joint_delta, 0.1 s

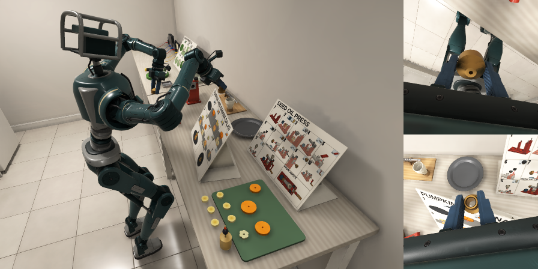R joints 141 72 -112 115 -91 75 39, 483 -323 352, 67 5 -74, 8 -100 0, 22. L joints 121 38 -106 116 131 -86 78, 315 115 221, -30 -4 -95, 11 -99 1, 44. Torso joints 396. Base. Camera -115 -1180 785, 41 73 -55, 85 -52 -5

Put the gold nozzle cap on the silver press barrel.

R501501500501500501500492 L501500501500501500501494 B505530498
